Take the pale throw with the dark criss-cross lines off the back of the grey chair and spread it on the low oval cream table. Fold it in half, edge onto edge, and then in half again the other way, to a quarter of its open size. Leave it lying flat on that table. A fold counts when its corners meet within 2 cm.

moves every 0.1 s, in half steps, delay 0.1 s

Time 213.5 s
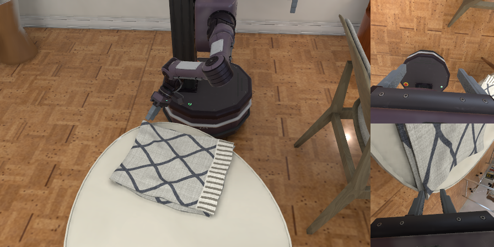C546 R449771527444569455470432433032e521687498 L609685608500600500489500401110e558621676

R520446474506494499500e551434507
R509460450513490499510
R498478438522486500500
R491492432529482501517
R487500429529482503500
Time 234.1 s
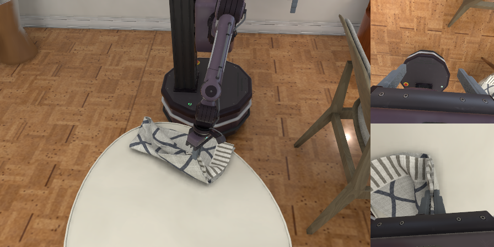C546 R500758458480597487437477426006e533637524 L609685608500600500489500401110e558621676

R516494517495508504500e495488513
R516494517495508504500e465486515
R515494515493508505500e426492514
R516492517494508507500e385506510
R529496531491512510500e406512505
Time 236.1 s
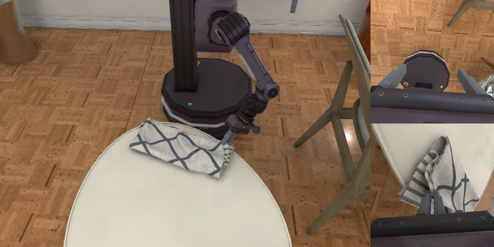C546 R529772484444579475428439468006e533654509 L609685608500600500489500401110e558621677

R518534512
R509532507
R504518505
hold
hold
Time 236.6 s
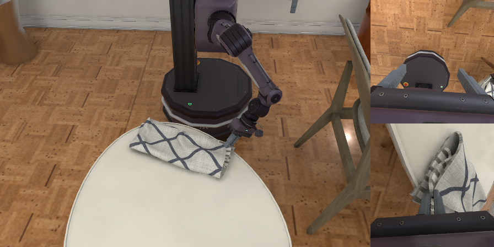C546 R532780487444579475428438468006e535661505 L609685608500600500489500401110e558621677

hold
R511496500
R522492500
R524496501e514506498
R522502500e522508500
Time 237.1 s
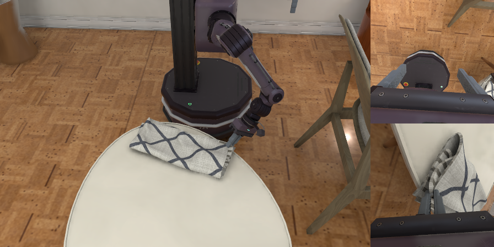C546 R535779487444579476428439468006e537662505 L609685608500600500489500401110e558621677

R513502499
hold
hold
hold
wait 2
R503498501
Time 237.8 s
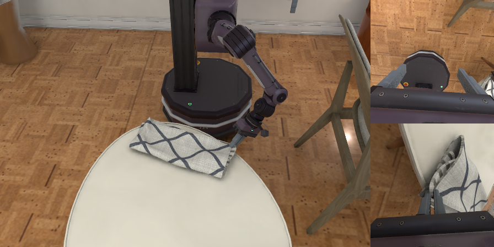C546 R538780486444579475428439468006e538662505 L609685608500600500489500401110e558622676

hold
R500498500
hold
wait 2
R504498500e512500502
R508498499e519496505
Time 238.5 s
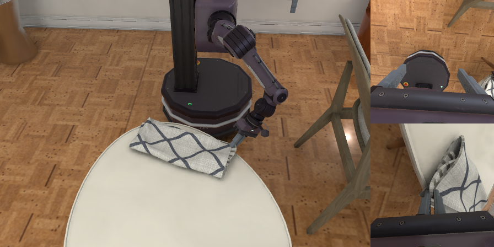C546 R539780486444579475428438468006e539662505 L609685608500600500489500401110e558621676

R510498498e519498505
R511498500e517498504
R506498499
hold
hold
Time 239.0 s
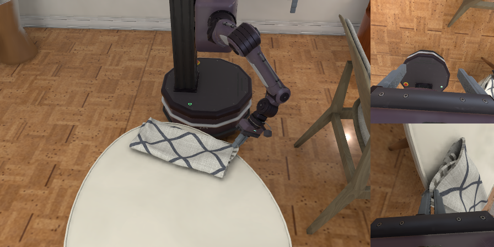C546 R541780486444579475428438468006e542661506 L609685608500600500489500401110e558621677

R501496502500500500505
R501492502500500500517
R501492502
R501492502500500500528
R501492502
R500492500
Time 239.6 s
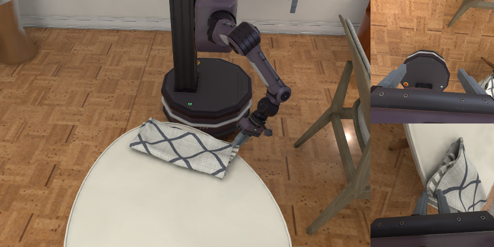C546 R541778486443579476428438468033e542660507 L609685608500600500489500401110e558621677

R498494501
hold
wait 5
R498496501
hold
hold
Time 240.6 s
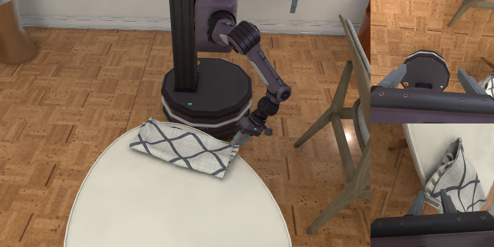C546 R541777486443579476428438468034e542660507 L609685608500600500489500401110e558621677

hold
R509482507
R520462511e516470522
R522450510e520454533
R515444509e507456532
R511438506
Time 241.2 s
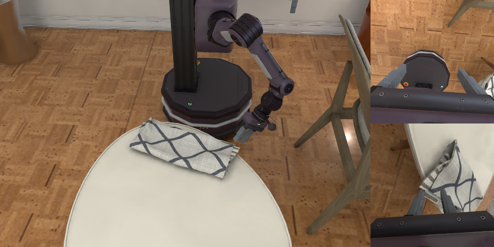C546 R545769488443579475428438468034e544651513 L609685608500600500489500401110e558622676

R509436505500500500500
R503458503
hold
R498498501
hold
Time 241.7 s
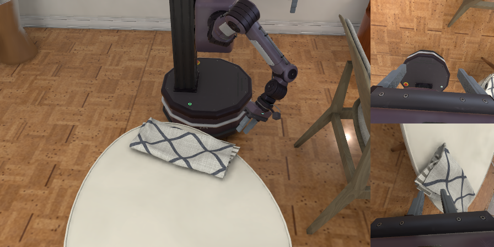C546 R546759489444579475428438468034e541646517 L609685608500600500489500401110e558622676

R498498501499502498500
R493506499500510489500
R486514497502518480504
R483518496502522475500
R484518498502522475505
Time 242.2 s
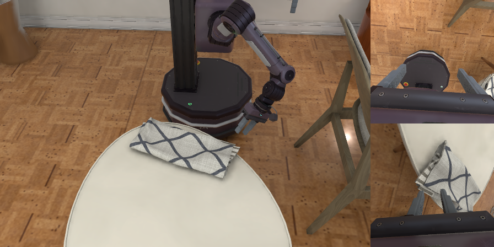C546 R544761488450585481419447475034e532645516 L609685608500600500489500401110e558622676

R486518497502522475500
R486516497502522475500
R486516497502522475500
R485516495503522477504
R485514495503522477500
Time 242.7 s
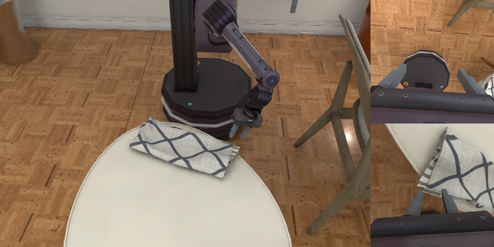C546 R540767487469595493405468493043e517645517 L609685608500600500489500401110e558622676

R485514495502524475500
R486516497502524475500
R488516497501522478503
R490518496500516480500
R492524497500512485500
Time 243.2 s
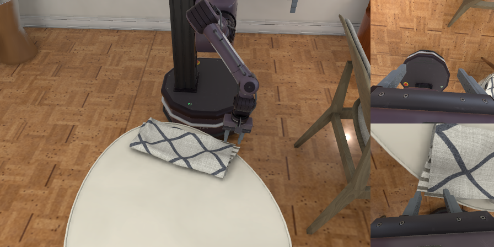C546 R537772485490599500401490514046e504647520 L609685608500600500489500401110e558622676

R495528498
R497530499501502497500
R498532501
R499530503
R498518501
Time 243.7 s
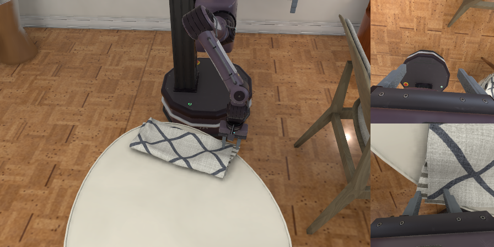C546 R536780485495600501402495518046e504652516 L609685608500600500489500401110e558622676

hold
hold
hold
R501500502500500500492
hold
hold
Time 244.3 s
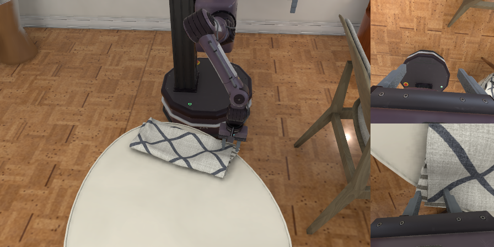C546 R536782485495600501402495518046e505652516 L609685608500600500489500401110e558622676

hold
hold
hold
R501500502500500500492
hold
R498500501499500498491
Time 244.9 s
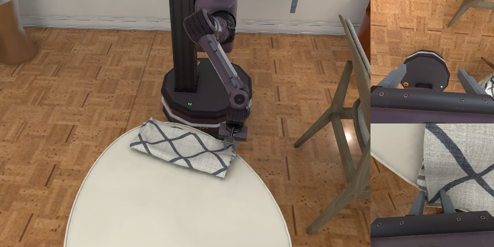C546 R536782485494600501402494518031e505652515 L609685608500600500489500401110e558622676

R496500502
R494500502500500500492
hold
R494500502500498500491
R494498502500498500491
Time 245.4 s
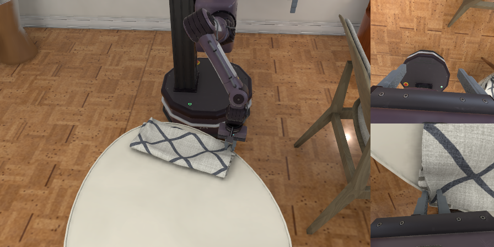C546 R535782485494600501402494518012e505652516 L609685608500600500489500401110e558622676

R495498504500500500494
R495498504500500500494
R495498504
R495498504
R495498504
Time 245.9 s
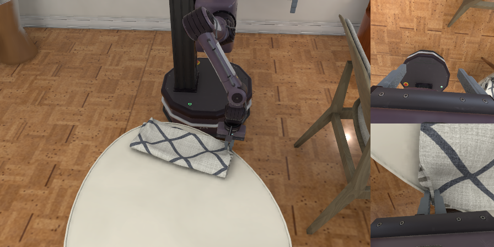C546 R534781485495600500402495518008e504651517 L609685608500600500489500401110e558622676

hold
hold
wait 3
R498494501
R501488502
R504486500
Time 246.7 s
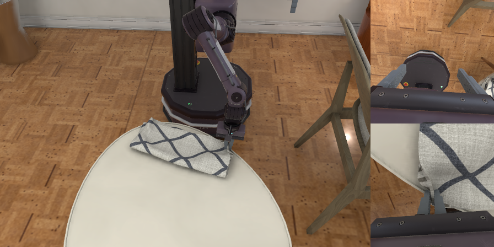C546 R534780485494600501402494518008e504650518 L609685608500600500489500401110e558622676

R504486500
R504486500
R504488500
R502492499
hold
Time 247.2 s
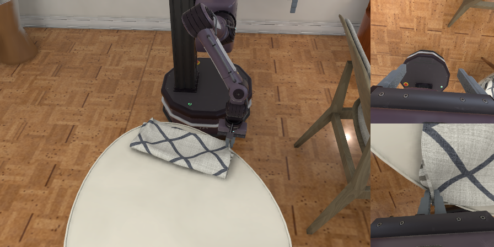C546 R535777485494600501402494518007e504649519 L609685608500600500489500401110e558622676

hold
hold
R503500501501500506500
R508500503504500514500
R508500503503500516500
R507500501503500516500
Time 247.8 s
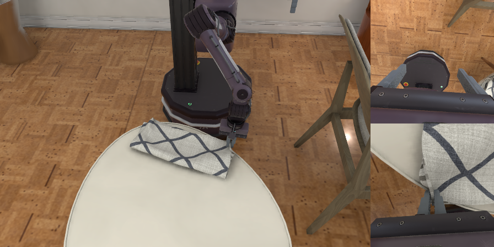C546 R536777485488599502402487518007e508650516 L609685608500600500489500401110e558622676

R509500501503500516500
R510500502503500516500
R508500503503500518500
R507500501503500518500
R509500501503500516500
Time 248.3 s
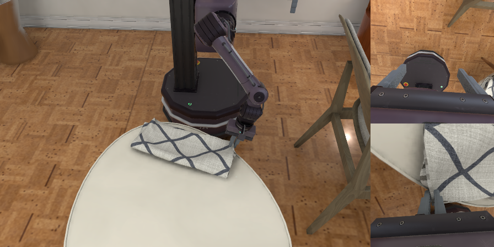C546 R538777486471596505406471517007e517655510 L609685608500600500489500401110e558622676

R510498502502500514500
R503498503502500510500
R501498502
hold
hold
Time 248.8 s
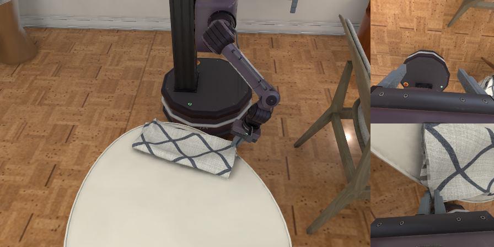C546 R540777486463593507409462517007e521659507 L609685608500600500489500401110e558622676

R497500503500500504500
R497502503500500511500
R498504505502500514500
R496504506504500514500
hold
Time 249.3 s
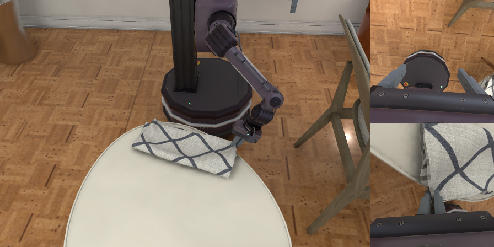C546 R540778487456589508412455516007e525663505 L609685608500600500489500401110e558622676

hold
hold
R498498501500500500504
R498496501500500500514
R498494501
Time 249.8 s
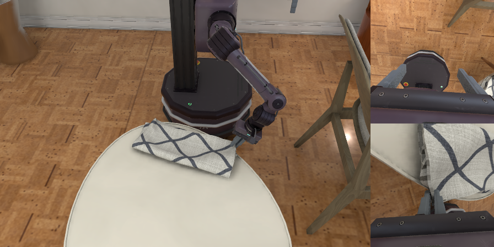C546 R539778487454588508413453516007e525663504 L609685608500600500489500401110e558622676

R499494503500500500525
R499494503
R500494500
hold
R500496500
